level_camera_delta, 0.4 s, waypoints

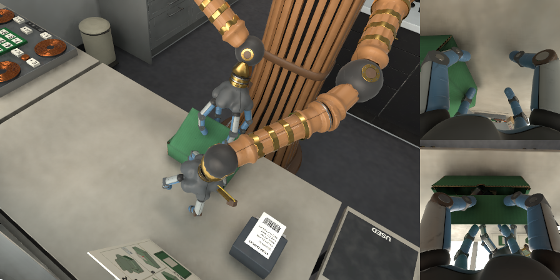R 109 738 633, -17 95 -25, 21 -22 -95, 90, tips 0 -55 179, 55 0 179, -1 55 179, -55 0 179. L 19 825 471, -22 93 28, 9 31 -95, 120, tips 0 70 179, 70 0 179, 0 -70 179, -70 0 179. Base. Camera 871, 7 78 63, 100 -10 0

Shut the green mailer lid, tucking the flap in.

R502518503493501505501t500500500i498503500m501500500r501500500 L500500501500500500502t500500500i500500500m502497499r499500500 B500500500
